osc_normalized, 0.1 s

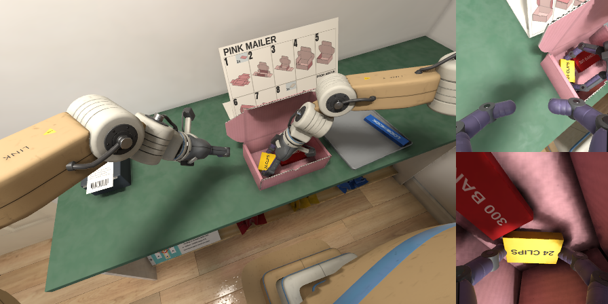R 444 51 21, 21 31 -93, -84 55 -1, 63, tips 0 -40 146, 0 40 146. L 442 222 153, 31 -42 -85, -45 -85 26, 36, tips 0 27 130, 0 -26 130. Base. Camera 128 240 610, 55 -11 -83, -30 -95 -7

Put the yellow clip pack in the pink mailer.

[0.000, 0.000, 0.000, 0.000, 0.000, 0.000, 0.21, 0.000, -0.096, 0.017, 0.000, 0.152, 0.031, 0.000, 0.000, 0.000, 0.000, 0.000, 0.000, 0.42, 0.000, 0.000, 0.000, 0.000, 0.000, 0.000, 0.000, 0.000, 0.000]
